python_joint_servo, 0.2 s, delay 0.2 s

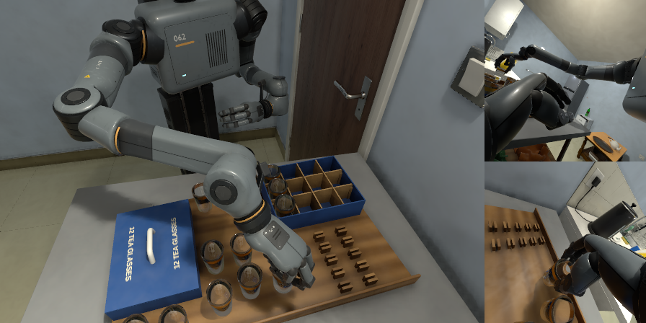R joints 69 50 -69 78 66 -49 29, 742 -161 119, 0 0 -100, 94 34 0, 42, tips 17 18 123, 26 76 125, 6 77 125, -13 40 62. L joints -37 15 -14 141 103 -71 -18, 245 -11 148, -42 -89 -15, -76 44 -47, 15, tips 17 -31 123, 25 -63 124, 6 -63 124, -14 -63 121. Torso joints 685. Camera 916 -343 627, -64 37 -68, 54 84 -5
right.servo_j([1.198, 0.871, -1.209, 1.368, 1.159, -0.858, 0.505])
right.gripper.move(0.042)
right.move_thumb(0.017, 0.018, 0.123)
right.move_index(0.026, 0.076, 0.125)
right.move_middle(0.006, 0.077, 0.125)
right.move_ring(-0.013, 0.040, 0.062)
left.servo_j([-0.638, 0.254, -0.237, 2.463, 1.790, -1.231, -0.310])
left.gripper.move(0.015)
left.move_thumb(0.017, -0.031, 0.123)
left.move_index(0.025, -0.063, 0.124)
left.move_middle(0.006, -0.063, 0.124)
left.move_ring(-0.014, -0.063, 0.121)
torso.move(0.685)

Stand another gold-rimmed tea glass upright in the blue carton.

right.servo_j([1.268, 0.961, -1.183, 1.583, 1.169, -0.985, 0.631])
right.gripper.move(0.027)
right.move_thumb(0.018, 0.033, 0.121)
right.move_index(0.025, 0.068, 0.124)
right.move_middle(0.006, 0.069, 0.123)
right.move_ring(-0.013, 0.041, 0.057)
left.servo_j([-0.638, 0.255, -0.237, 2.466, 1.789, -1.230, -0.307])
left.gripper.move(0.016)
left.move_thumb(0.016, -0.031, 0.123)
left.move_ring(-0.015, -0.063, 0.121)
torso.move(0.684)
